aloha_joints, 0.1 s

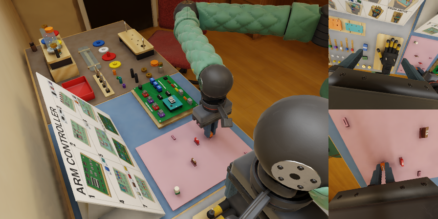R joints 89 50 -84 121 92 -95 -20, 649 -172 23, 0 0 -100, 100 3 0, 11. L joints 104 37 -83 93 -78 104 -122, 806 148 233, 0 0 -100, 0 -100 0, 110. Torso joints 456. Camera 975 213 628, -29 -65 -71, -89 46 -6
[1.822, 0.645, -1.455, 1.621, -1.359, 1.820, -2.128, 1.00, 1.549, 0.870, -1.466, 2.119, 1.600, -1.650, -0.355, 0.10, 0.456]

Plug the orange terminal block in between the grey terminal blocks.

[1.822, 0.645, -1.455, 1.622, -1.359, 1.820, -2.127, 1.00, 1.563, 0.871, -1.452, 2.119, 1.620, -1.666, -0.355, 0.05, 0.456]
